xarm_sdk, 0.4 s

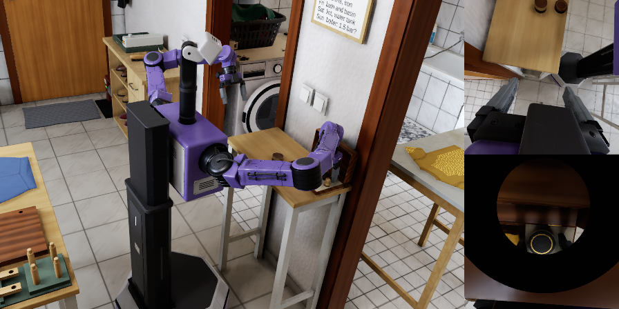R 536 -300 34, 17 3 -99, 18 -98 0, 66. L 434 244 153, -4 -50 -86, -100 7 0, 94. Base. Camera -653 -1276 1011, 50 69 -53, 83 -55 8
right.set_servo_cartesian([535.6, -299.8, 34.1, 179.8, -9.8, 10.5])
right.set_gripper_position(596)
left.set_servo_cartesian([433.9, 244.3, 152.9, 179.9, -30.1, -93.9])
left.set_gripper_position(850)
base.move(0.0, 0.0, 0.0)

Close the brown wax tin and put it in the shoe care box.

right.set_servo_cartesian([534.9, -299.3, 55.9, 179.8, -9.7, 10.4])
right.set_gripper_position(581)
left.set_servo_cartesian([433.9, 244.2, 152.8, 179.9, -30.1, -93.9])
